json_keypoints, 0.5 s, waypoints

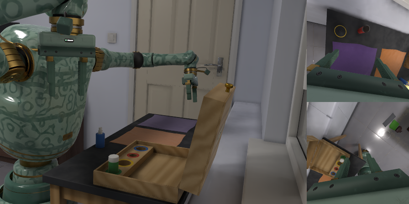R 448 -383 288, -1 0 -100, -67 -74 1, 50. L 524 530 133, 20 -27 -94, -4 -96 27, 110. Base. Camera 839 -900 394, -34 92 -19, 93 35 5
{"right": {"points": [449.1, -383.0, 407.6, 471.6, -357.0, 287.3, 424.3, -409.1, 287.8]}, "left": {"points": [500.2, 562.5, 246.1, 521.2, 467.7, 150.2, 526.2, 592.9, 115.6]}, "base": [0.0, 0.0, 0.000]}

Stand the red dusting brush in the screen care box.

{"right": {"points": [449.0, -383.3, 407.5, 471.5, -357.2, 287.3, 424.2, -409.2, 287.7]}, "left": {"points": [565.8, 514.9, 275.4, 576.4, 439.3, 162.3, 596.6, 567.4, 153.2]}, "base": [0.0, -0.1, 0.000]}
